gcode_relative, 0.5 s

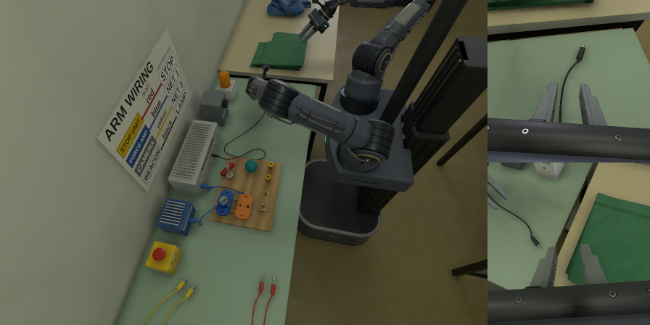R 342 -419 204, 64 30 -71, 42 -91 0, 30. L 445 -171 91, -18 -69 -70, -97 24 0, 28. Base. Camera 290 758 982, 19 -49 -85, -97 -22 -8

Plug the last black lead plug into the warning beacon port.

T1 G91 G1 X0.1 Y-0.1 Z-0.1
T2 G91 G1 X-24.7 Y-53.7 Z-34.2 A-1.4 B0.3 C-13.8 S27.6
